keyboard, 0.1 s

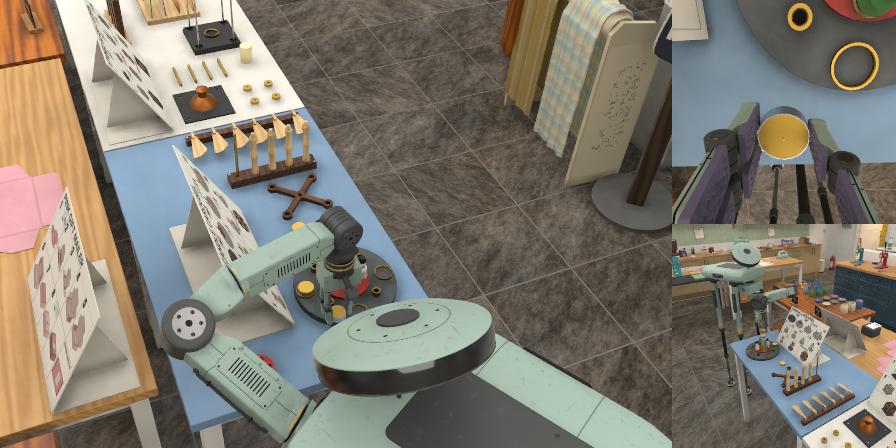R 34 1329 1104, 0 100 -1, 94 0 35, 36. Base. Camera 1430, 2 70 72, 100 -2 0

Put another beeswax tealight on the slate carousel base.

> d11 f4 w10 e1 x6
